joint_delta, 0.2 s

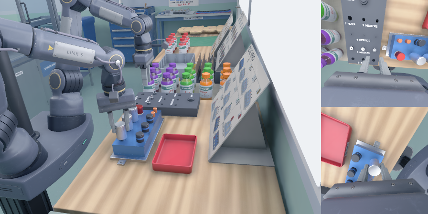R joints -11 28 24 103 -30 66 -67, 400 -55 59, 0 0 -100, -89 -46 0, 33. L joints -16 10 -11 102 -19 71 11, 408 243 106, 0 0 -100, 0 -100 0, 28. Torso joints 456. Base. Camera 720 -724 475, -23 87 -44, 97 23 -7

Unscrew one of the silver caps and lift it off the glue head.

R542510558500474514238467 B500500500
